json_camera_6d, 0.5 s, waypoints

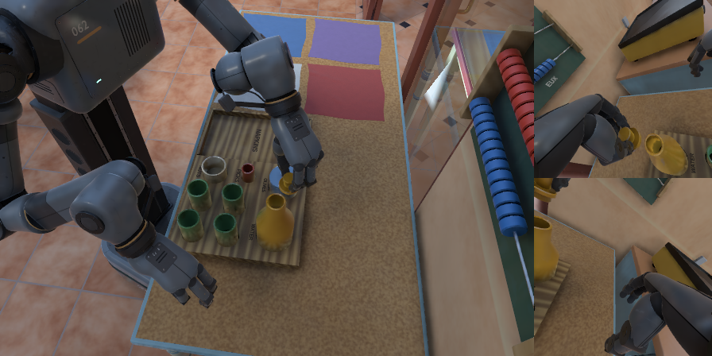R -144 190 687, 0 58 81, 84 44 -32, 71, tips 17 3 124, 27 90 124, 6 91 125, -13 40 67. L 47 -1 723, -1 58 82, -57 -68 47, 14, tips 17 -30 123, 25 -64 125, 6 -57 123, -14 -43 57. Base. Camera 836, 0 -59 -81
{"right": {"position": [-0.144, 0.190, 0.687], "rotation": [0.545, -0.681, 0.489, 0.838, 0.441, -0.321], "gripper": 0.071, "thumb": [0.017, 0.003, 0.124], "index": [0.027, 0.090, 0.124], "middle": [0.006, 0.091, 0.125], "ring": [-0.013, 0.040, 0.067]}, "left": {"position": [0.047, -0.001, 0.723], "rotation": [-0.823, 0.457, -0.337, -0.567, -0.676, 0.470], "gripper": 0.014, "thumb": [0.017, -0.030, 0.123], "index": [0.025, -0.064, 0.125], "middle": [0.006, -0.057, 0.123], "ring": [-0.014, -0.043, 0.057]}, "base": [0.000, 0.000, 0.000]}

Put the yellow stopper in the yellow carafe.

{"right": {"position": [-0.144, 0.190, 0.687], "rotation": [0.545, -0.681, 0.488, 0.838, 0.441, -0.321], "gripper": 0.071, "thumb": [0.017, 0.003, 0.124], "index": [0.027, 0.090, 0.124], "middle": [0.006, 0.091, 0.125], "ring": [-0.013, 0.040, 0.067]}, "left": {"position": [0.023, 0.019, 0.740], "rotation": [-0.826, 0.450, -0.339, -0.563, -0.680, 0.469], "gripper": 0.000, "thumb": [0.020, -0.048, 0.117], "index": [0.024, -0.052, 0.121], "middle": [0.006, -0.052, 0.121], "ring": [-0.013, -0.042, 0.057]}, "base": [0.000, 0.000, 0.000]}
